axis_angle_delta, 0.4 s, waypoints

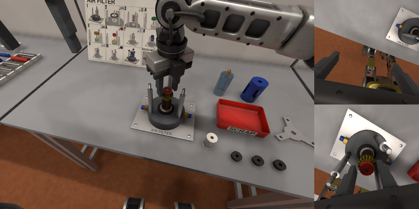R 416 1 141, 0 1 -100, 55 -83 -1, 42. L 331 229 314, 0 0 -100, 0 -100 0, 110. Base. Head 5 50. Camera 117 7 423, 64 6 -77, 9 -100 0

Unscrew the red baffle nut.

right position: -0.1 0.0 0.0; rotation: 0.00 0.00 -1.00 28.7
base: 0.0 0.0 0.0
head: 0.0 -0.1
